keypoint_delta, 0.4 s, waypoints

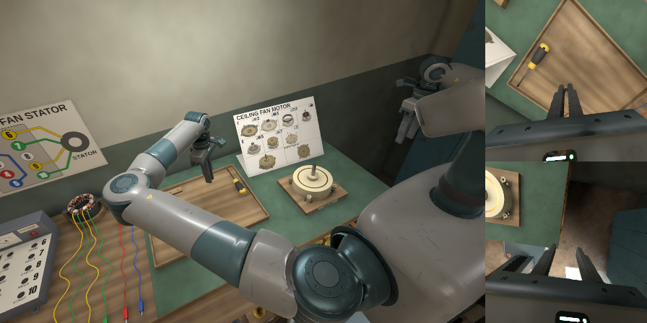R 590 553 758, 0 100 0, 90 0 43, 52. L -186 640 684, -1 100 0, -28 0 -96, 10. Base. Camera 775, -5 63 77, 100 8 0

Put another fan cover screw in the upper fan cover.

R500500500 L659497480505499509501499490 B500500500
